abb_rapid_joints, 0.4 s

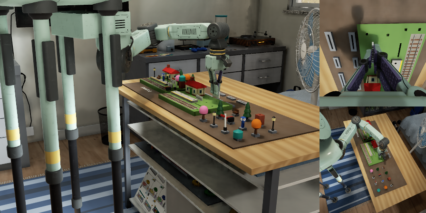R joints -31 98 81 118 79 94 20, 597 -207 81, 1 0 -100, -95 31 -1, 3. Torso joints 617. Base. Camera -673 -1133 478, 68 67 -29, 70 -71 0
MoveAbsJ [-30.6,97.8,80.5,117.9,79.3,94.4,20.0], vmax, fine, tool0;
g_MoveTo 3.2;
Set_torso [617.4];
Set_base [0.0,0.0,0.0];

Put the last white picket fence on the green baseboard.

MoveAbsJ [-37.3,96.7,79.6,132.6,78.2,93.1,11.1], vmax, fine, tool0;
g_MoveTo 0.0;
Set_torso [618.5];
Set_base [0.0,0.1,0.0];
